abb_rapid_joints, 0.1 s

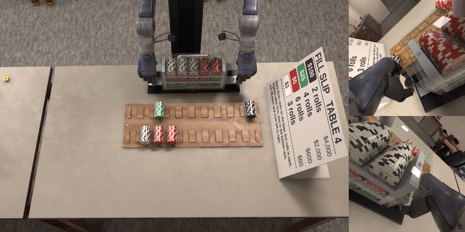R joints 21 -46 -20 122 -11 -42 -6, 276 -143 38, 0 0 -100, 100 1 0, 20, tips 13 23 125, 18 71 125, 7 45 70, -10 41 63, -21 41 56. L joints -24 -42 18 126 4 -49 12, 290 225 60, 0 0 -100, -100 0 0, 13, tips 15 -27 124, 15 -66 125, 6 -45 63, -11 -43 56, -22 -41 51. Torso joints 701. Base. Camera 1061 -5 1303, -43 -3 -90, -1 100 -3
T_ROB_R: MoveAbsJ [20.8,-45.5,-19.8,122.0,-10.6,-41.6,-6.0], vmax, fine, tool0;
T_ROB_R: g_MoveTo 19.8;
T_ROB_R: Set_thumb [12.7,22.9,125.1];
T_ROB_R: Set_index [17.8,70.8,125.2];
T_ROB_R: Set_middle [6.8,44.5,69.9];
T_ROB_R: Set_ring [-10.2,40.9,62.6];
T_ROB_R: Set_little [-20.9,40.8,55.8];
T_ROB_L: MoveAbsJ [-23.6,-42.2,17.9,126.0,4.4,-48.8,12.3], vmax, fine, tool0;
T_ROB_L: g_MoveTo 13.3;
T_ROB_L: Set_thumb [15.4,-27.2,124.0];
T_ROB_L: Set_index [15.2,-66.2,125.2];
T_ROB_L: Set_middle [6.4,-44.7,62.7];
T_ROB_L: Set_ring [-10.5,-43.0,55.8];
T_ROB_L: Set_little [-21.9,-41.5,51.0];
Set_torso [701.3];
Set_base [0.0,0.0,0.0];

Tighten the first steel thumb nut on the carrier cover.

T_ROB_R: g_MoveTo 10.3;
T_ROB_R: Set_thumb [-4.3,30.9,125.0];
T_ROB_R: Set_index [33.8,62.8,125.2];
T_ROB_R: Set_middle [6.8,44.5,69.1];
T_ROB_R: Set_ring [-10.3,40.9,61.9];
T_ROB_R: Set_little [-20.6,40.8,55.8];
T_ROB_L: g_MoveTo 0.0;
T_ROB_L: Set_thumb [16.0,-40.6,120.0];
T_ROB_L: Set_index [17.5,-53.1,121.6];
T_ROB_L: Set_middle [6.4,-44.7,62.6];
T_ROB_L: Set_ring [-10.8,-43.4,55.5];
T_ROB_L: Set_little [-21.3,-40.8,51.1];
Set_base [-0.2,0.0,0.0];
